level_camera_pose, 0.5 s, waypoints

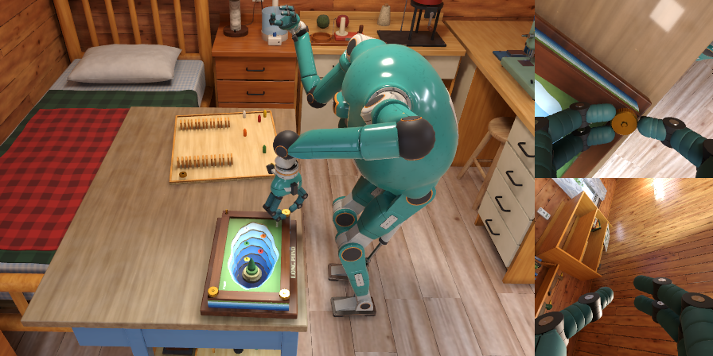R 45 576 1741, -42 -56 -72, 87 -47 -15, 20, tips 0 -20 145, 12 18 147, -12 18 147. L 55 861 920, 1 100 0, 85 -1 53, 20, tips 0 21 129, 12 -16 131, -12 -16 131. Base. Camera 1765, 0 62 78, 100 0 0
R511644685458444428587453485020t500500500i500500500m500500500 L514715480501600500585499553020t500500500i500500500m500500500 B500500500

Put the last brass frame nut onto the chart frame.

R511644685458444428587453485021m500501500 L508709484501600500587499550029t500503500i500493499m500494499
